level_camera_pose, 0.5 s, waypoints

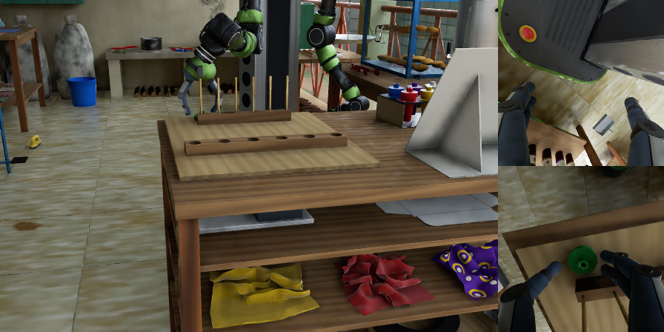R -138 338 1450, 0 100 0, 99 0 12, 57, tips 0 -38 146, 12 36 147, -12 36 147. L 349 654 2241, -34 91 23, -76 -41 51, 126, tips 0 75 145, 12 -74 147, -12 -74 146. Base. Camera 1179, 0 33 94, 100 -1 0
R465584612500600500599500512057t500500500i500500500m500500500 L587664810466591523424459551126t500500500i500500500m500500500 B500500500

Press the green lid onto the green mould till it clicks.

R465587613500600500599500512051t500503500i500497500m500497500
